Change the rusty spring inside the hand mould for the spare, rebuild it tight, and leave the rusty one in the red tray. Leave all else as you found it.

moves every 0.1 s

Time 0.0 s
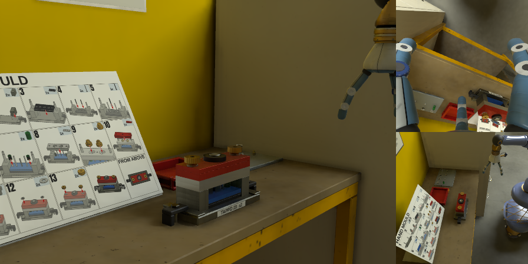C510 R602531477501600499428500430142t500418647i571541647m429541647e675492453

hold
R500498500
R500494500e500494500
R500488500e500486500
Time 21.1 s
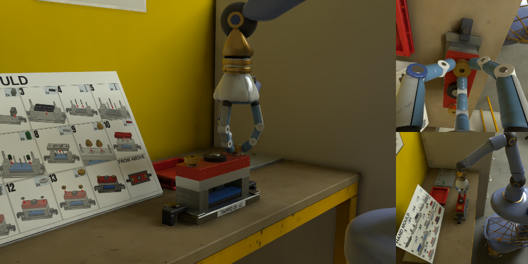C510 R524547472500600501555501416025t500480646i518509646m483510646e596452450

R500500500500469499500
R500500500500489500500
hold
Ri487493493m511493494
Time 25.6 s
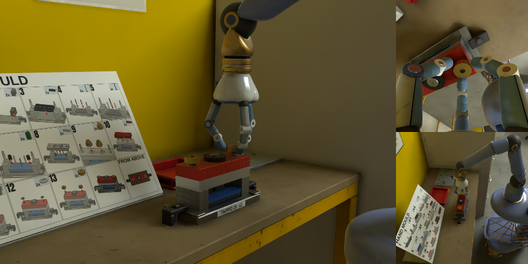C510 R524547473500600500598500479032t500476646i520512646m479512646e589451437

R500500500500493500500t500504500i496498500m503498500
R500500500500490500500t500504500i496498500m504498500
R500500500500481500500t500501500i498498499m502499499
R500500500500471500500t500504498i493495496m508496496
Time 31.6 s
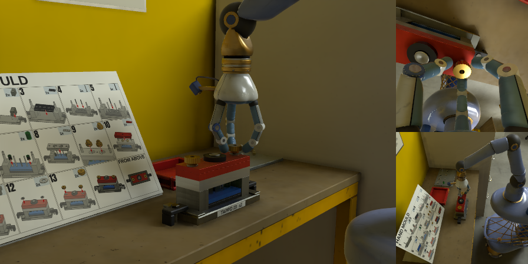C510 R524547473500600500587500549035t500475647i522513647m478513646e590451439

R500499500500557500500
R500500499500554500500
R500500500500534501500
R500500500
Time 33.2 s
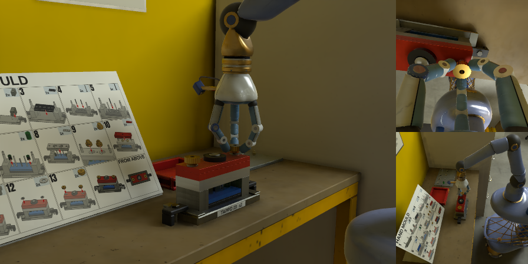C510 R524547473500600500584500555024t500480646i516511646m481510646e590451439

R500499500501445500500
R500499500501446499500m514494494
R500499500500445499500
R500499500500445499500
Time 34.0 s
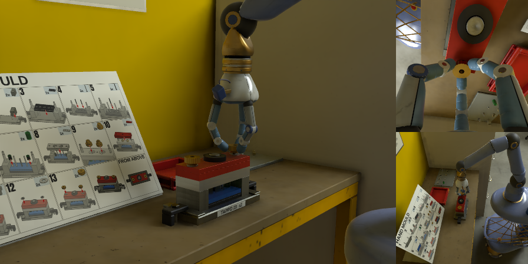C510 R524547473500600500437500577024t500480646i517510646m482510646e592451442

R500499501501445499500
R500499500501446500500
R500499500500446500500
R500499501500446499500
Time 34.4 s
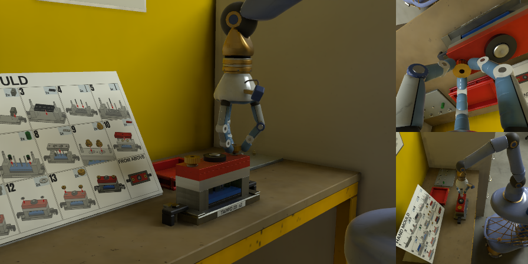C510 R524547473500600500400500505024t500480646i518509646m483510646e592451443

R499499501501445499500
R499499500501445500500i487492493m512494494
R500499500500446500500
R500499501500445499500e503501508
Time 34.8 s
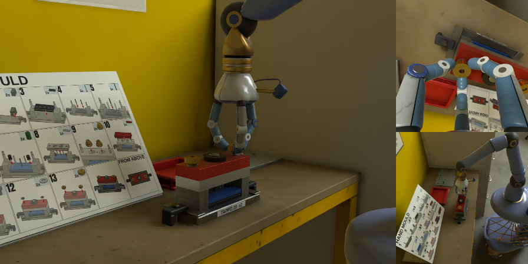C510 R524547473500600500429500429024t500480646i518509647m483510646e593451445

R500499501501445499500
R500499500501445500500
R499499500500446500500
R499499500500446499500
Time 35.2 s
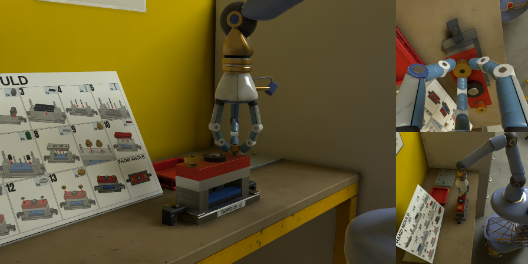C510 R524547473500600500505500400024t500480646i518510647m483510646e594451448

R500499500501445499500
R500499500501446500500
R500499500500449500500
R500499500500468500500
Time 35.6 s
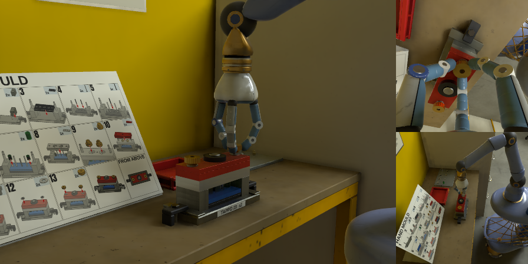C510 R524547473500600500573500432024t500480646i518510647m483510646e596452451

hold
hold
R500499500500500500500
Rt500507497i490494495m509494496
R500499500500503500500t500503499i496498499m503498499
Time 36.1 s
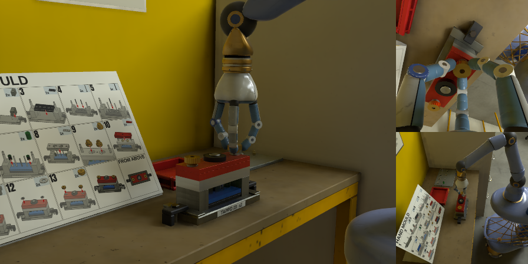C510 R524547473500600501575500434025t500480646i518510647m482510646e596452451

R500499500500509500500t500499500i501500500m500501500
R499500500500528500500t500499500i501501500m499501500
R500500500500548501500t500498500i501501500m498500500
R500500500499557501500t500498500i501502500m498500500
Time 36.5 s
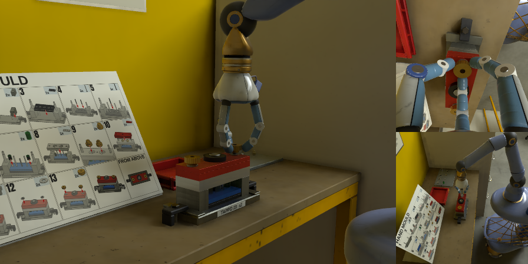C510 R524547473500600501532501405029t500478647i520511647m481512647e595452449

R500499500499557501500t500497499i502502499m497501499
R500499500500557500500t500498500m499501500
R500500500500557500500t500499500i501500500
R500500500500558501500t500499500i501500500m499500500
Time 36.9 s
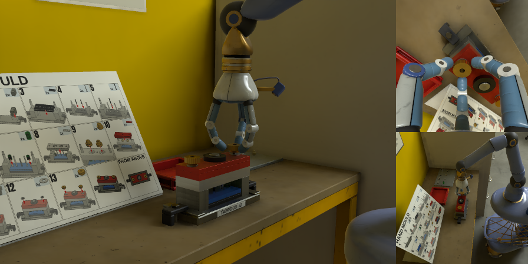C510 R524547473500600501448501415033t500476646i522512647m479513646e594451447

R500500500499557501500t500499500m499500500
R500500500499558500500
R500500501500558500500
R500500500500557501500
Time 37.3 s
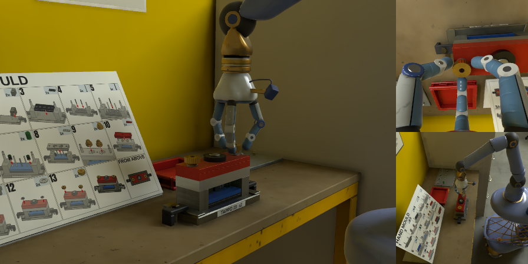C510 R524547473500600501401501487035t500475646i522512646m478513646e593451445

R500499500500557501500
R500499500499557501500m499500500
R500500500499558501500
R501500500500558500500
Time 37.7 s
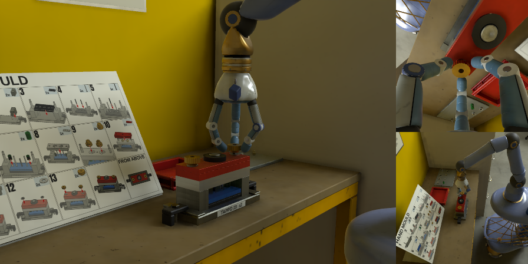C510 R524547473500600500427500568035t500475646i522512646m478513646e592451443

R500500500500557500500
R500500500500558501500
R500499500500557501500
R501499500500557501500
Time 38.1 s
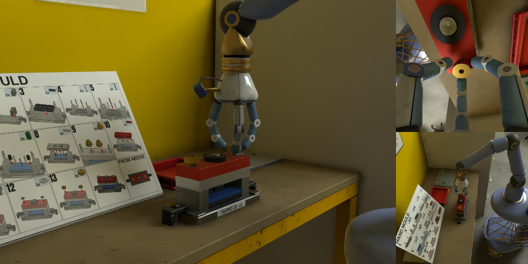C510 R524547473500600501506499600035t500475646i522512646m478513646e591451441

R500500500499558501500
R500500500499557501500
R500500500500557500500
R500500500500557500500
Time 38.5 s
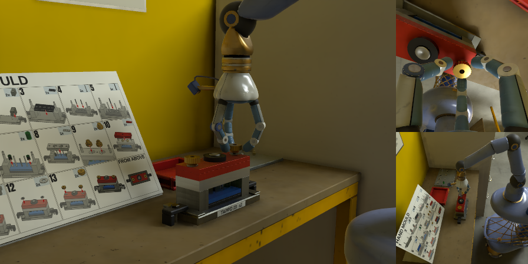C510 R524547473501600500581499559035t500475646i522512646m478513646e590451439

R500500500500557501500
R500499500500558501500
R500499500500553500500
R500500500500533500500
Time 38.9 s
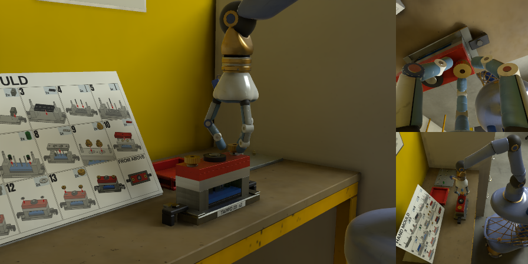C510 R524547473501600501598500482035t500475646i522512646m478513646e589451437

hold
hold
R500500500500500500500
hold
Rt500502500i498499500m502499500
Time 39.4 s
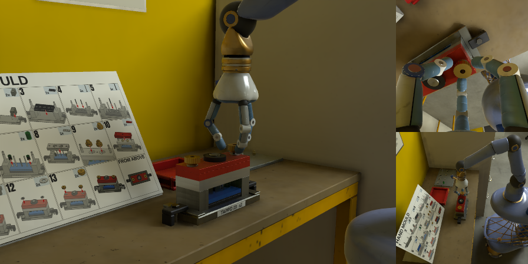C510 R524547473500600501598500478035t500475646i522512646m478513646e589451437

R501500500500498500500t500504500i496498500m504498500
R500500500500496500500i496498500
R500499500500493500500t500504500i496498500m504498500
R500499500500490500500t500504500i496498500m504498500
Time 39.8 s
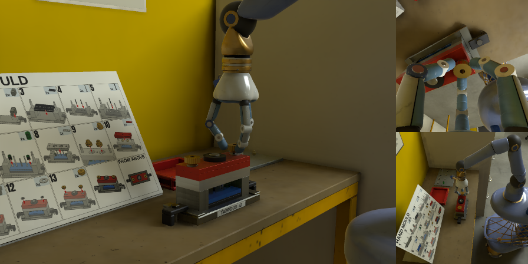C510 R524547473500600501599500486027t500479646i519511647m481511647e589451437

R500500500500481500500t500504500i500500499m500501500
R500500500500471500500t500502499i496497498m504498498
R500500500500460499500t500505497i491494495m510495495
R501500500500450499500t500509495i486491493m515492493
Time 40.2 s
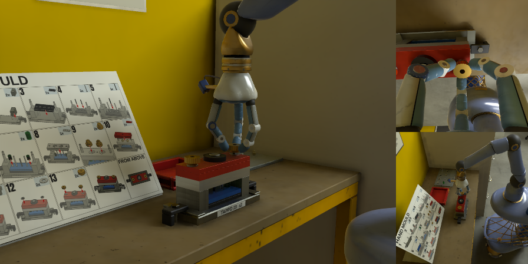C510 R524547473501600500593499536025t500480646i518511646m481510646e590451438

R500500500500446500500m515493493
R500499500501445500500
R500499501501445500500t500509496
R500499501500445499500m514494493
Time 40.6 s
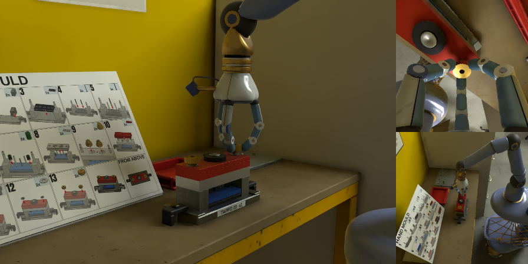C510 R524547473500600501535499593024t500480646i517510646m481509646e591451439

R500499501500446499500i488492494
R500499501500445500500
R500499501500445500500
R500499501500445499500
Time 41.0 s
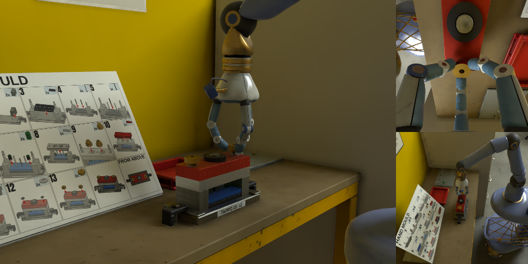C510 R524547473500600500454500589024t500480646i517509646m482509646e591451441

R500499501501446499500
R500500501501446500500
R500499500500445500500t500510496m514495494
R499499501500445499500
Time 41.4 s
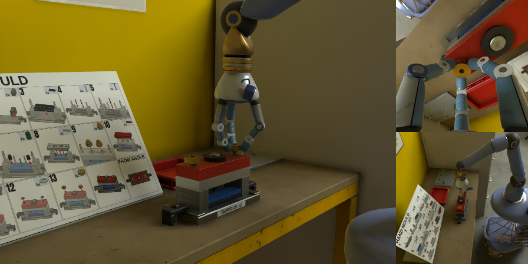C510 R524547473500600500403500525024t500480646i518509646m482510646e592451443

R499500501501446499500
R500500500501445500500
R500499500500445500500i486494494m512494495
R500500500500446499500
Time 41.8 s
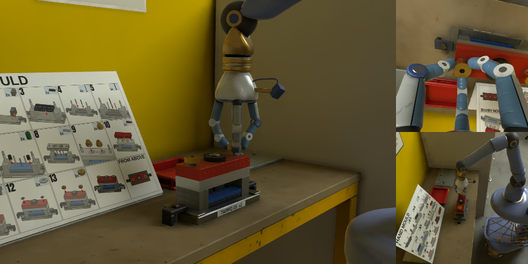C510 R524546473500600500416500445024t500480646i518509646m483510646e593451444

R500500500501446499500e502501509
R500500500501445499500
R500500501500445499500m512493494
R499500500500446500500
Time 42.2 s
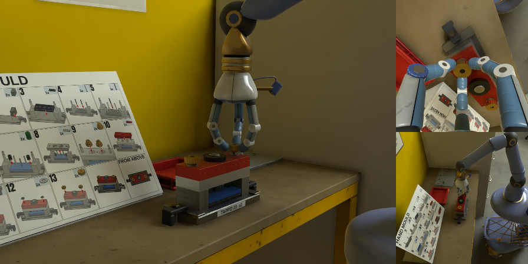C510 R524547473501600500485500401024t500481646i518509646m483510646e594451448

R500500500500446500500
R500499500501446500500
R500499500501445499500
R500498500500447499500
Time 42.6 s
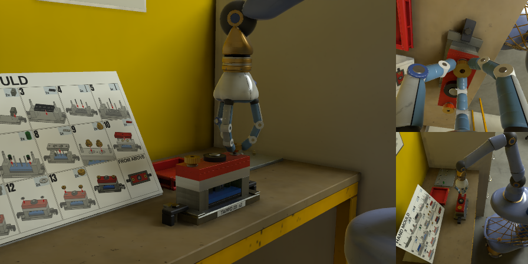C510 R524546473501600501563500422024t500481646i518510646m483510646e595452450

R500498500500459500500
R500498500500470500500
R500498500500475500500
R500500500500477499500e503503510
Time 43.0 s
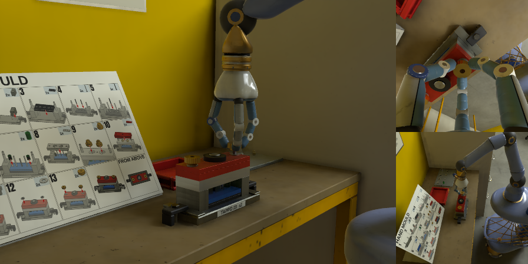C510 R524546473500600500592500460024t500481646i518510646m483510646e596452452

R500499500500482500500i486494493m512492494e507506519
R500499501500491500500
hold
R500500499500500500500
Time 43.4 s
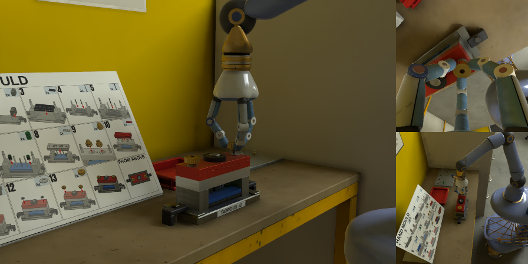C510 R524546473501600501596500472024t500481646i517510646m482509646e598453457

R500500500
R500496500e502500502
R500489500500501500500e505500504
R504485503500506500500e508498500
